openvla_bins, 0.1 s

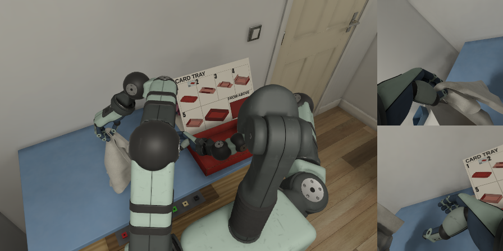R -71 73 952, -93 35 13, -17 -70 70, 61, tips 12 3 105, 18 76 105, 3 77 105, -11 77 102. L -236 24 756, -4 71 70, 98 -9 15, 0, tips 14 -37 102, 18 -48 104, 3 -47 104, -10 -45 102. Base. Camera 911, 0 -71 -71

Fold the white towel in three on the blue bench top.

123 127 126 128 124 123 194 128 128 128 128 128 128 128 127 128 128 127 128 128 128 128 128 128 128 0 128 128 128 128 128 128 128 128 128 128 128 128 128 128 128
